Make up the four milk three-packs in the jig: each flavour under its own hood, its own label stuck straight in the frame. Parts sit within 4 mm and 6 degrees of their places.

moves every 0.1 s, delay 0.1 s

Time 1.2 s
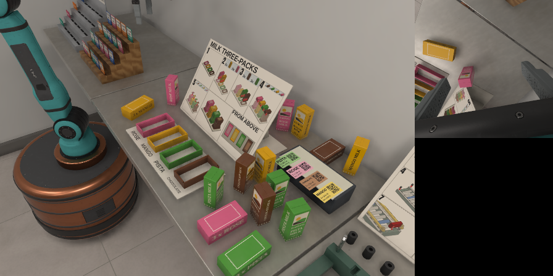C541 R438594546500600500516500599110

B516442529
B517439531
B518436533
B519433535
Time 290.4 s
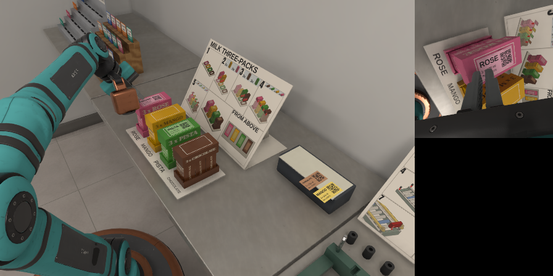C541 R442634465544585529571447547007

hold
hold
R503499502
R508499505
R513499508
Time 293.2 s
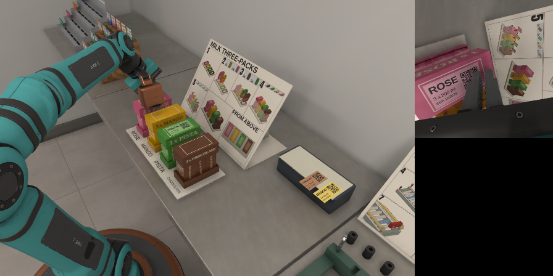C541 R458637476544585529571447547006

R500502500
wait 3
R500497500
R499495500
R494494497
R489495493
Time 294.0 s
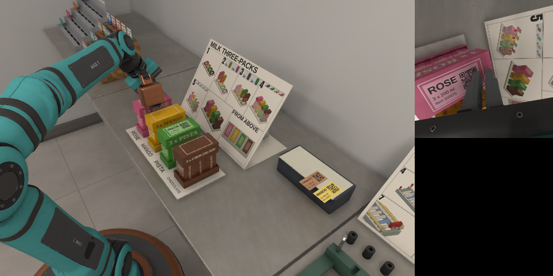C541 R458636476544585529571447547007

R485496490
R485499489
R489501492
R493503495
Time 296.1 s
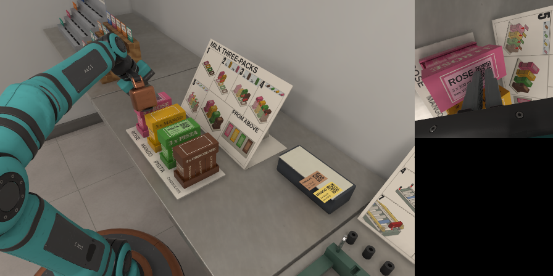C541 R453637473544585529571447547006

R489494492
R485496489
R484498489
R488501493
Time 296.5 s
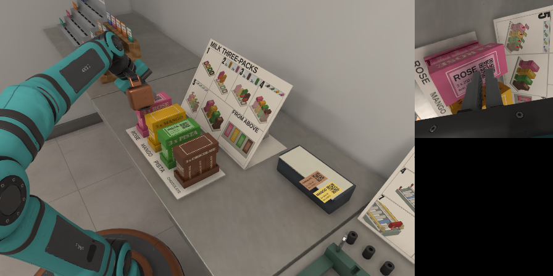C541 R450635471544585529571447547007

R493502497
R497502499
hold
hold
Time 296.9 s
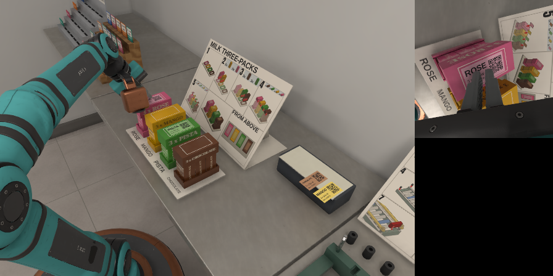C541 R448636469544585529570447547007

hold
R499500499
R499501499
R499503500
R500503500
R500504500
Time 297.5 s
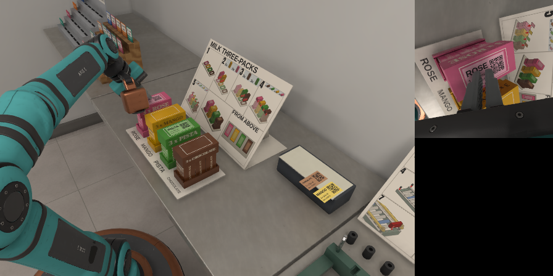C541 R447636469544585529571447547007

R500504500
hold
hold
R500503501
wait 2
R500493500
R501486499
R507479494
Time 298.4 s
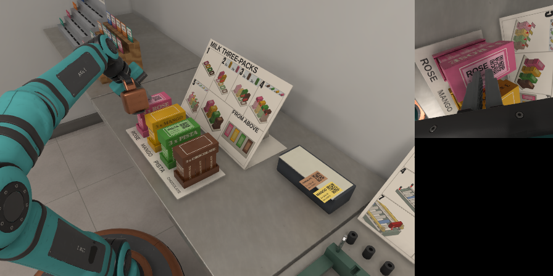C541 R447636469544585529571447547007

R512478488500500499500
R511484488
R506491492
hold
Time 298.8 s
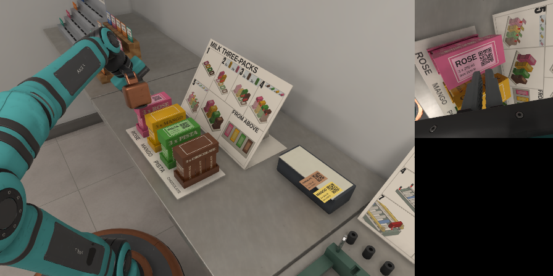C541 R451630466544585529570447548007

hold
hold
R512498488501500498521
R525496476501501497500
R538496462501501496500
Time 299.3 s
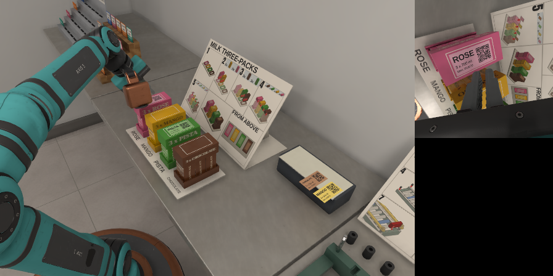C541 R452630465545585529570447547017

R542496457501501496500
R543497455500501496500
R543496456500502495500
R543496456500502495500
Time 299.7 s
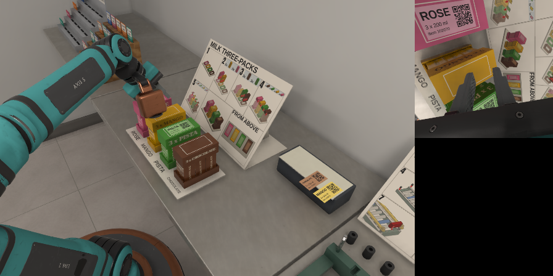C541 R465629453548582530568443546028

R543496456500502495500
R542496456501502495500
R541497456500502495500
R540497458500502495500
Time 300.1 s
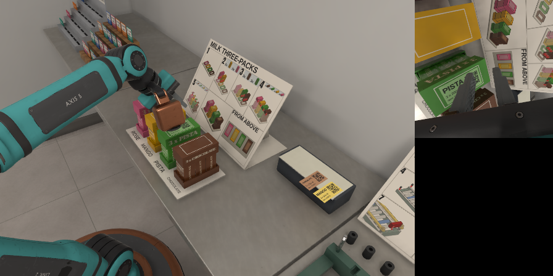C541 R480628438552580530566440545028

R540497459500502495500
R539497461500502496500
R539498461500502496500
R539500462500502495500
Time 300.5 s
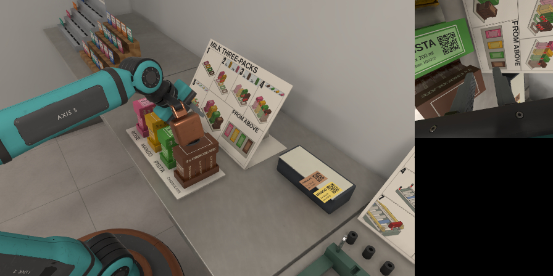C541 R493627424556577530564437544028

R542502463501503494500
R544504463502503493500
R548508464502503492500
R550511465503503491500
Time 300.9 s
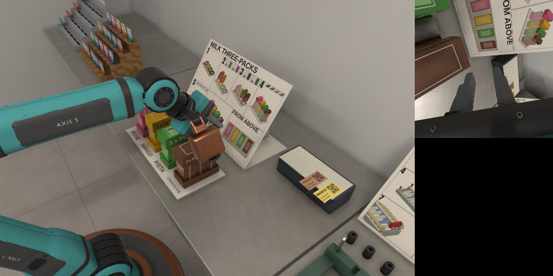C541 R507627412561574530561433542028

R552514467503503490500
R552515469503504489500
R551516470503504489500
R551516470504504489500
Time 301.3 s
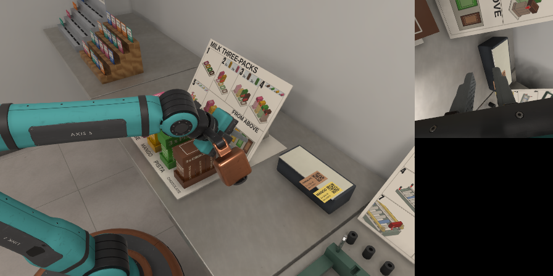C541 R523631402569566531555425538028

R550517470504504489500
R549517471504504489500
R545518475504504490500
R541519479505503490500
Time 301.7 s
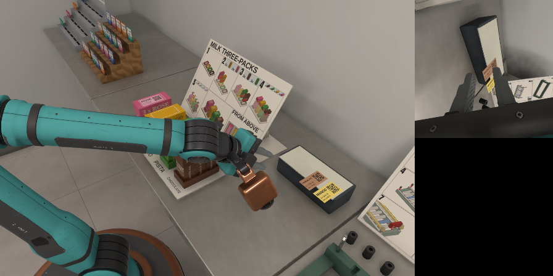C541 R540637392577556531547417532028

R535520484505502490500
R531520489505502491500
R526519493505501491500
R523519495505501492500
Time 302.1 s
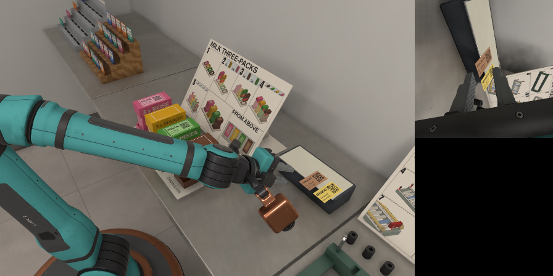C541 R553644387583545532538411526028

R520517496505501492500
R518515497504501493500
R515511500
R513506502
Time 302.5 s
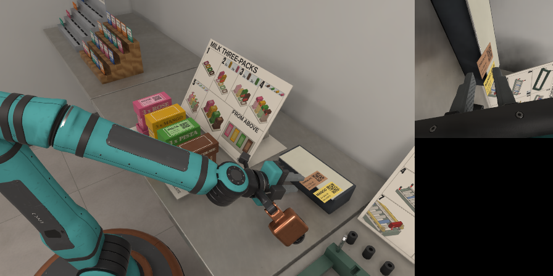C541 R561650385587536534530407521028

R510502505501500499500
R508501506
R508500506
R508500505
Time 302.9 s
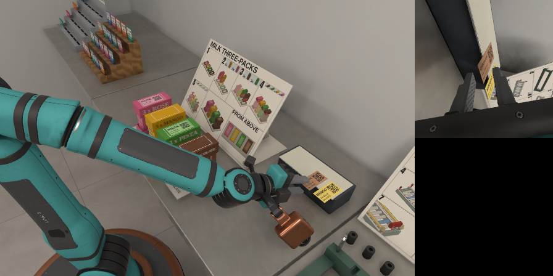C541 R565652387588534534529406519028

R507500504
R506501503
R504501503
R503500503
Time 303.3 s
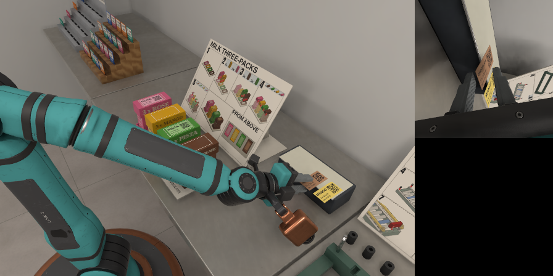C541 R568653388588534534529406519028

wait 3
R499499500
hold
R499499500500500500494
hold
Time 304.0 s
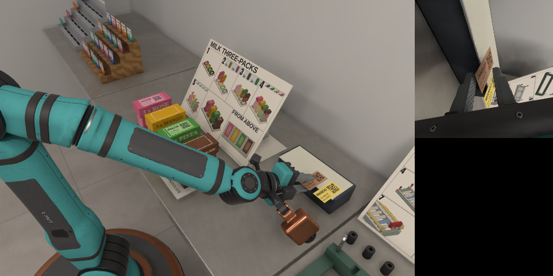C541 R569653389588534534528406519028

hold
R499499500500500500494
hold
R499499500500500500495
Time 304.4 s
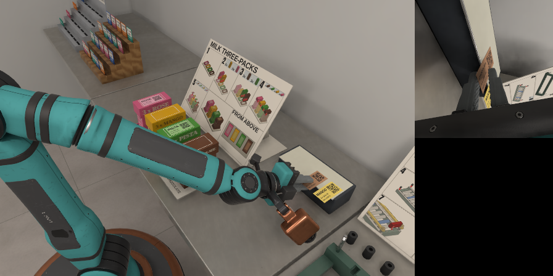C541 R569653389588534534529406519016

hold
R499498500500500500497
hold
R499498500500500500497
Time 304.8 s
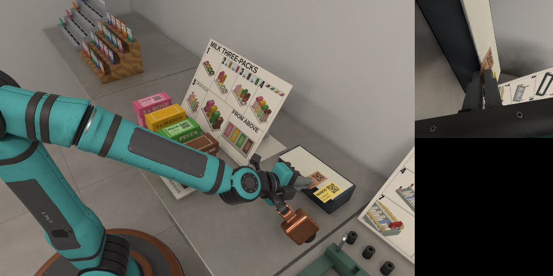C541 R569653389588534534529406519005

hold
hold
hold
hold
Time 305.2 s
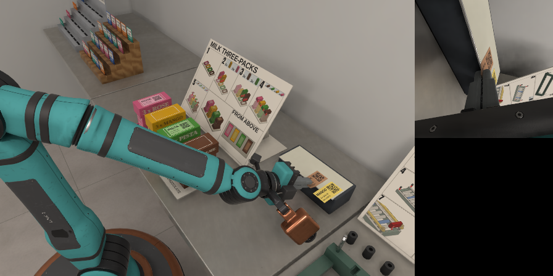C541 R569653389588534534529406519000

R500498500499500501500
R501496500498500502500
R501494501497500504500
R502491502497500505500
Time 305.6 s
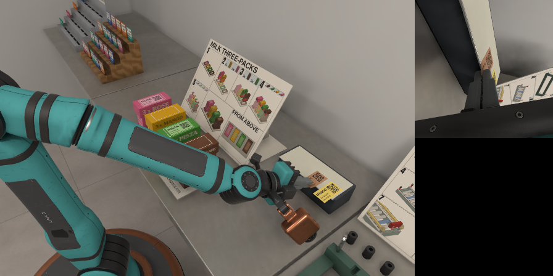C541 R569653389587535534530407520000

R502490502496500506500
R503489502496500506500
R503487503496500506500
R503486503496500507500
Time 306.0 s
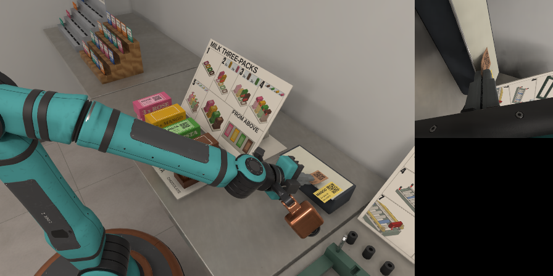C541 R570650390585542532535410524000

R503485503495500507500
R503486502495500507500
R503487502495500507500
R503487501495500507500
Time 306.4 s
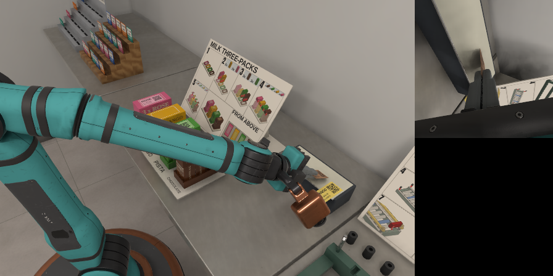C541 R571646391581550530542414529000

R502486501495500507500
R502486501495500507500
R501486500
R501485500
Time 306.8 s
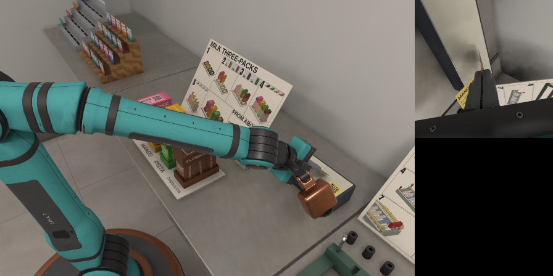C541 R572642392577558527549420534000

hold
R499493500
hold
hold
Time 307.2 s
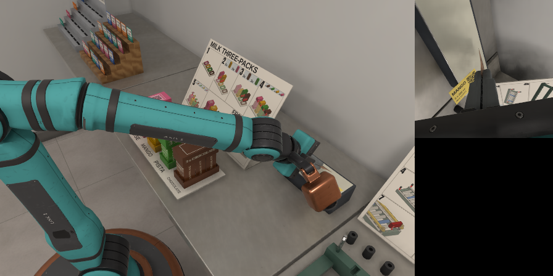C541 R573638392576560526551421535000

hold
hold
hold
R499498500
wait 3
R499491500
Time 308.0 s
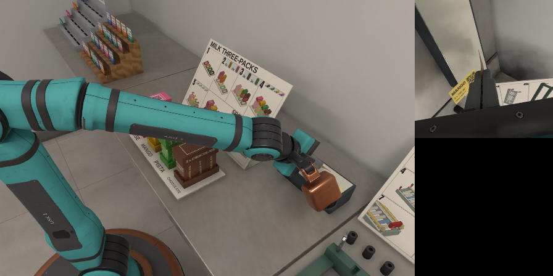C541 R573638392576560526551421535000

R498483500
R492475501
R484472501499500501500
R470475503
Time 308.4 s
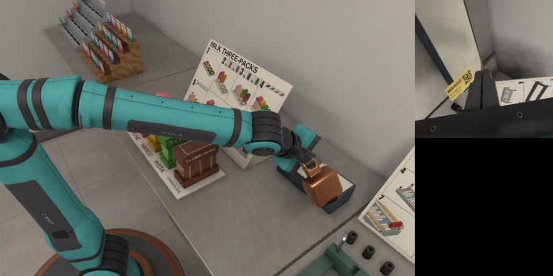C541 R572633392575560526551421535000

R459480504499500502500
R450486505499500502500
R446488504498500502500
R445488505498500502500
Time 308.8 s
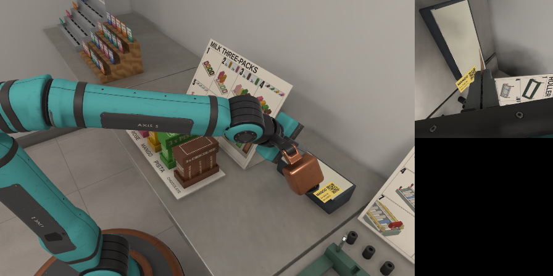C541 R558627393574562525553423536000

R445489506498500503500
R445488506499500503500
R445489506499500503500
R444489506499499503500
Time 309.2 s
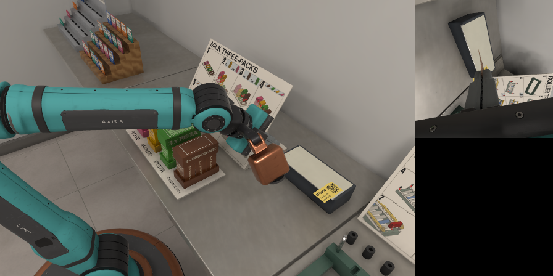C541 R540623395573564524555425537000

R443491507
R444493508499499502500
R445496509499500502500
R446499512498500503500
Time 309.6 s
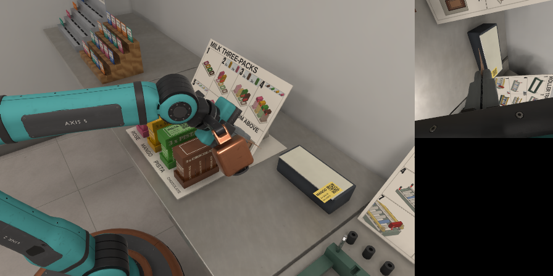C541 R521620398571566523556426538000

R447500514
R450501515
R454502516499499502500
R461505518
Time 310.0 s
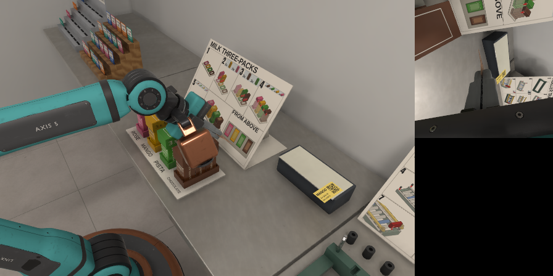C541 R504620402570568521558428539000

R467507519
R476511520
R482512519
R488512517
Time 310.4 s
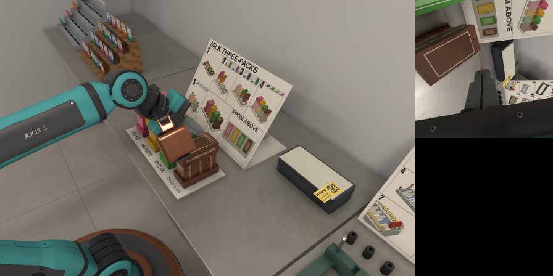C541 R493623408570569521558429540000

R491510514
R494508509
R497508505
R498507501
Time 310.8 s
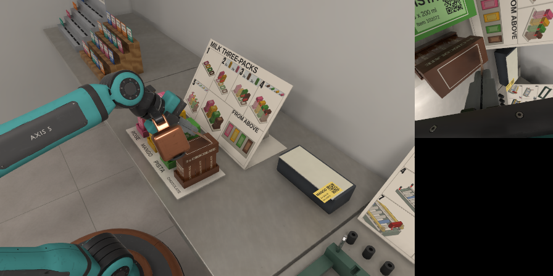C541 R490626412569569521558429540000

R498507499
R497506498
R497505498
R497505498
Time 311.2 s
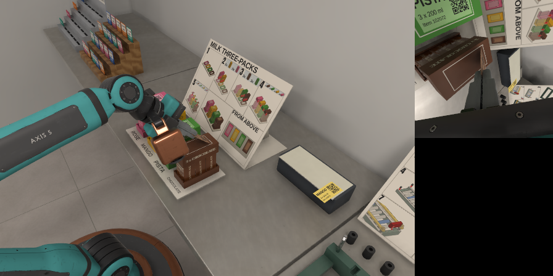C541 R489629411569569522558429540000

R497505498
R497505499
R497504499
R497504500
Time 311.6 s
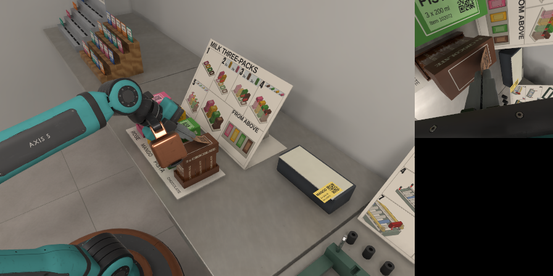C541 R488630411569569522558429540000

R498503499
R499502500
hold
hold
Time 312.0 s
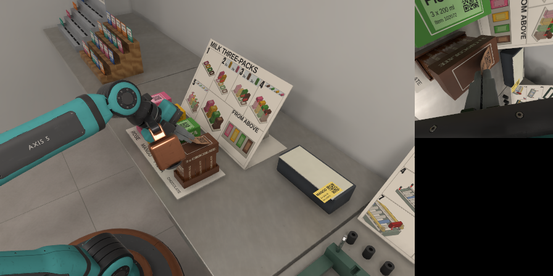C541 R487632410569569522558429540000

hold
hold
hold
R501500501
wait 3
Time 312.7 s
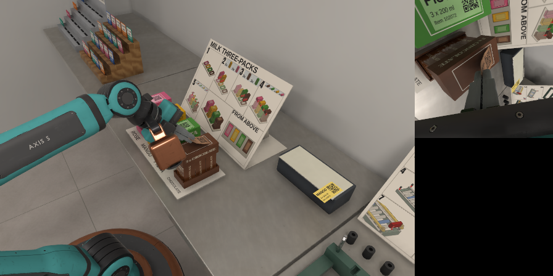C541 R487632410569569522558429540000

hold
R499502500499501501500
R499503500499501502500
R498505500498501504500
R499505500497501505500
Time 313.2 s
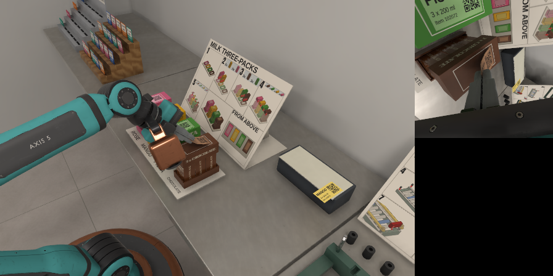C541 R487632410568570521559430540000

R499505500496500505500
R500504500496500505500
R500503500497500505500
R500503500497500505500
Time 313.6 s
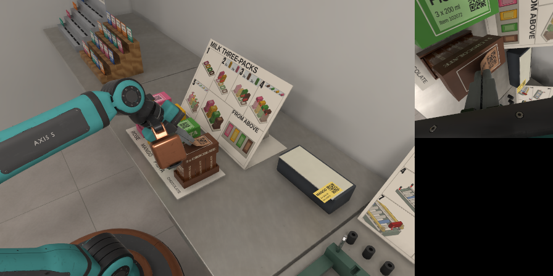C541 R487634410565574518563435542000

R500503501497500505500
R500503500497500504500
R500502500497500504500
R500502500498500503500
